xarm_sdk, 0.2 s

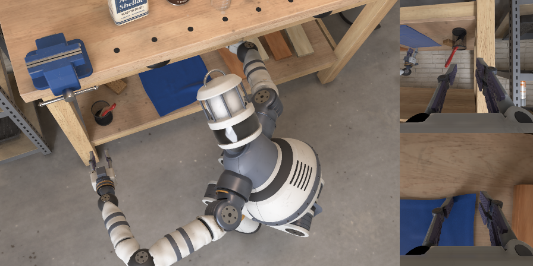R 583 -589 28, 22 -27 -94, -65 -76 7, 55. L 635 165 212, 58 -69 -43, 77 64 -1, 40. Camera 210 491 1664, 7 -37 -93, -92 -39 8
right.set_servo_cartesian([582.7, -588.6, 28.0, 176.0, -20.1, -39.0])
right.set_gripper_position(387)
left.set_servo_cartesian([635.1, 164.5, 211.6, -179.3, 64.5, 130.7])
left.set_gripper_position(283)

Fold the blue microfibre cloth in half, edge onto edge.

right.set_servo_cartesian([582.7, -588.6, 26.0, 176.0, -20.1, -39.0])
left.set_servo_cartesian([635.1, 164.4, 211.6, -179.3, 64.5, 130.7])
